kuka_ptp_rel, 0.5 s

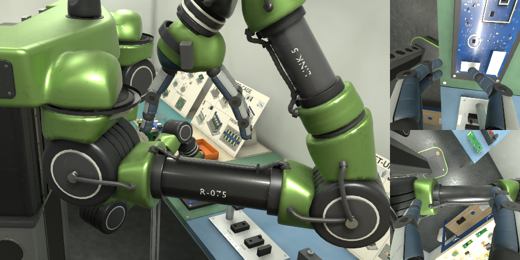R joints 16 85 132 -1 109 -8, 235 -246 1433, 11 8 -99, 98 -19 9, 126, tips 0 -74 146, 12 74 147, -12 74 147. L joints 50 -19 140 15 -89 157, 272 417 906, -9 -4 -99, 91 39 -10, 48, tips 0 33 146, 12 -32 147, -12 -31 147. Torso joints 618. Base. Camera 193 -786 1661, 7 91 -40, 100 -5 6

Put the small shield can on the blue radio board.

R: PTP_REL {A1 -0.05, A2 -0.03, A3 0.02, A4 -0.02, A5 0.01, A6 0.04}
L: PTP_REL {A1 0.18, A2 0.36, A3 1.14, A4 0.30, A5 -0.57, A6 -0.46}
L: GRIP(46.5)
L: SET_index({index_x 0.0, index_y 1.2, index_z 0.0})
